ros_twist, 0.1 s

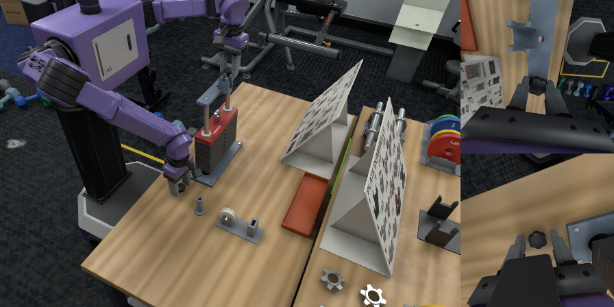R 481 -194 757, 0 0 -100, 12 99 0, 50. L 519 64 1077, 0 0 -100, -99 10 0, 32. Base. Camera 923 -804 1631, -29 66 -69, 90 44 5

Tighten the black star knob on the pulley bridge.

right_twist: {linear: {x: 0.000, y: 0.000, z: 0.000}, angular: {x: 0.00, y: 0.00, z: 0.00}}
right_gripper: {position: 0.050}
left_twist: {linear: {x: 0.000, y: 0.000, z: 0.000}, angular: {x: 0.00, y: 0.00, z: -0.24}}
left_gripper: {position: 0.024}
cmd_vel: {linear: {x: 0.000, y: 0.000}, angular: {z: 0.00}}
